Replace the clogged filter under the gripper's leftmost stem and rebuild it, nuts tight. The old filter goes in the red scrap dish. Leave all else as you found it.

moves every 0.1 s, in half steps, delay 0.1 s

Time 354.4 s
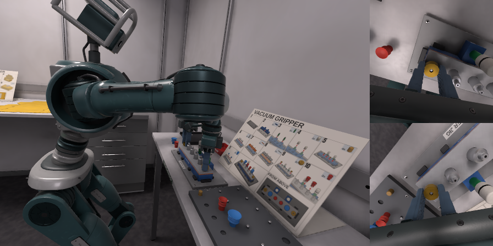C515 R528578394499600499502501600025e507508324 L509577449500600499563500422025e471515513

R500498500503386501500 L500498500502384499500
R500498500503386501500 L500498500502384499500
R500498500503394501510e499500498 L500498500502392499510
R500498500503432501509 L500498500502432499509
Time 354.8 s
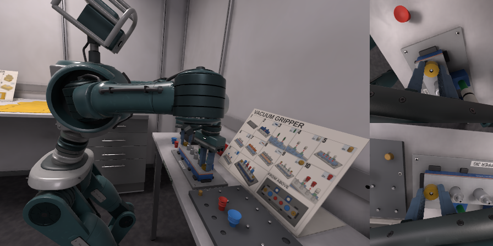C515 R528577394500600499427501569025e508509324 L510577449500600499600500495025e471514513

R500500500501474502500 L500498500503474501500
L498502501501496502500
R500500500500508500500 L500502500500508500500
R498500501500548500500 L500500500500548500500
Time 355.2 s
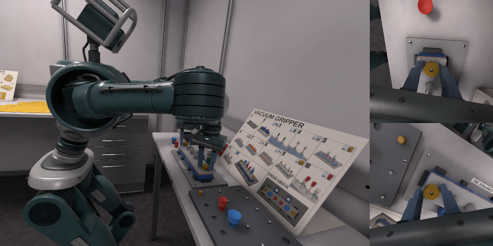C515 R529577394499600500415500553034e507509324 L510577450500600500599500515034e472513512

R500500500500592500500 L500500500498592501500
R500500500498614501500e501492504 L500500500498614501500
R500500500497618499500 L500500500500618500500
R500500500499618498500 L500500500500620500500
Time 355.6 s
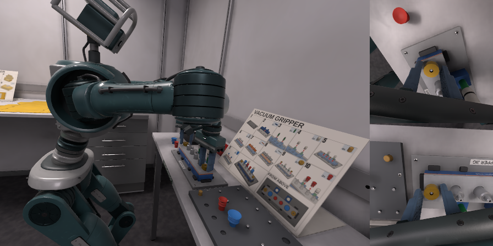C515 R529577394499600500465500594034e508508324 L510577450500600500587500451034e472515513

R499500498500618500500 L500500500501618502500e500498500
R500500500500618500500 L500500500501618502500
R500500500498620501500e499490503 L500500500499618503500
R498500501498620501500 L500500500498618501500
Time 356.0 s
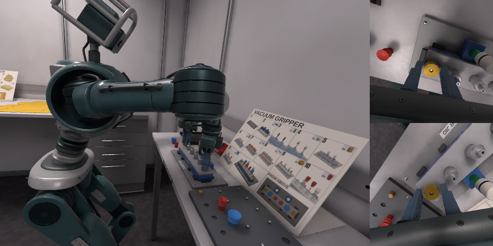C515 R528577394499600500539500592034e507507324 L510577449500600501530501404034e472515512

R500498500499618498500 L500500500498618501500
R500500500499618498500 L500500500500618500500
R500500500498618501500e499492503 L500500500500618500500
R500500500498618501500 L500500500498618501500
